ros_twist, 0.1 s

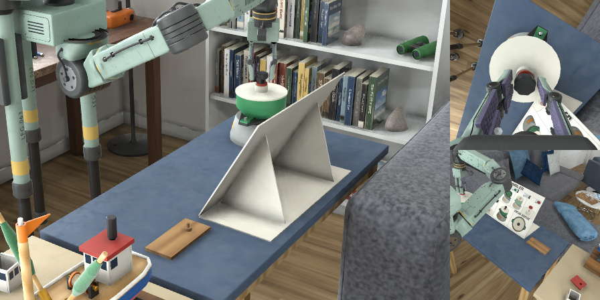R 558 349 196, 0 0 -100, 90 43 0, 40. Base. Camera 1509 -1378 862, -48 77 -42, 85 53 1

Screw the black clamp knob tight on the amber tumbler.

twist: {linear: {x: 0.000, y: 0.000, z: 0.000}, angular: {x: 0.00, y: 0.00, z: 0.00}}
gripper: {position: 0.056}
cmd_vel: {linear: {x: 0.000, y: 0.000}, angular: {z: 0.00}}
